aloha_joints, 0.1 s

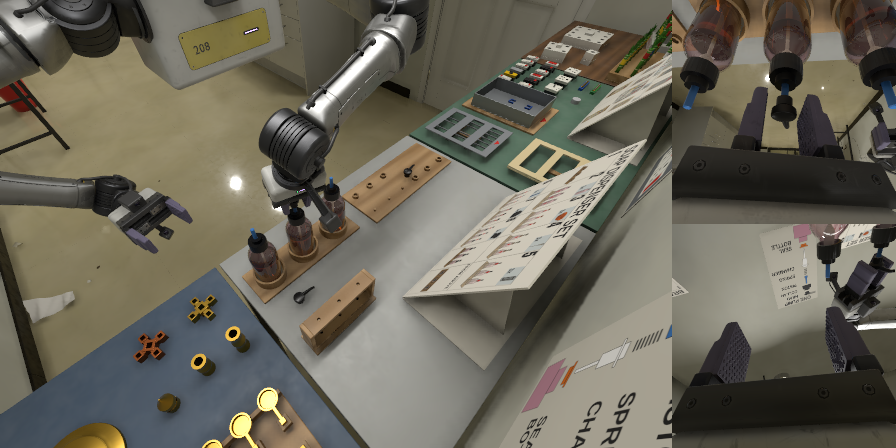R joints 46 83 -122 135 -87 -73 -49, 288 -328 150, 97 25 1, -25 97 0, 74. L joints 87 -5 -101 76 108 -87 -118, 435 -123 187, -32 8 -94, -28 -96 1, 32. Torso joints 380. Base. Camera 789 -329 608, -47 41 -78, 69 73 -3
[1.519, -0.081, -1.759, 1.325, 1.878, -1.520, -2.052, 0.34, 0.796, 1.451, -2.127, 2.354, -1.512, -1.278, -0.855, 0.79, 0.380, 0.000, 0.000, 0.000]

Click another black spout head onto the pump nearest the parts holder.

[1.561, -0.056, -1.719, 1.363, 1.903, -1.556, -2.014, 0.34, 0.795, 1.450, -2.127, 2.354, -1.511, -1.279, -0.856, 0.79, 0.380, 0.000, 0.000, 0.000]
